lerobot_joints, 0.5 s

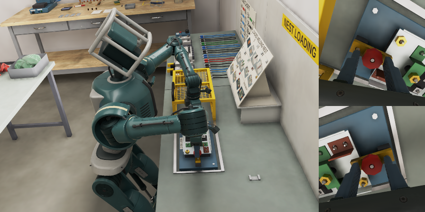R joints 108 19 -119 120 -85 62 -83, 333 -45 73, 0 0 -100, -3 -100 0, 42. L joints 103 61 -117 135 84 -75 90, 316 220 75, 0 0 -100, 29 -96 0, 42. Torso joints 380. Base. Camera 381 -1114 986, -15 84 -52, 99 11 -11
{"right_j1.pos": 108.5, "right_j2.pos": 18.7, "right_j3.pos": -118.8, "right_j4.pos": 119.6, "right_j5.pos": -84.7, "right_j6.pos": 61.9, "right_j7.pos": -83.3, "right_grip.pos": 38, "left_j1.pos": 103.5, "left_j2.pos": 60.9, "left_j3.pos": -116.9, "left_j4.pos": 134.8, "left_j5.pos": 84.1, "left_j6.pos": -74.6, "left_j7.pos": 89.8, "left_grip.pos": 38, "t1.pos": 379.6, "forward.pos": 0.0, "left.pos": 0.0, "turn_left.pos": 0.0}

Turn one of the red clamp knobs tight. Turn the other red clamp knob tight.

{"right_j1.pos": 106.6, "right_j2.pos": 19.8, "right_j3.pos": -117.1, "right_j4.pos": 119.8, "right_j5.pos": -86.0, "right_j6.pos": 63.7, "right_j7.pos": -143.3, "right_grip.pos": 38, "left_j1.pos": 101.4, "left_j2.pos": 61.2, "left_j3.pos": -114.9, "left_j4.pos": 134.9, "left_j5.pos": 83.4, "left_j6.pos": -75.5, "left_j7.pos": 150.0, "left_grip.pos": 38, "t1.pos": 380.8, "forward.pos": -0.1, "left.pos": 0.0, "turn_left.pos": 0.0}
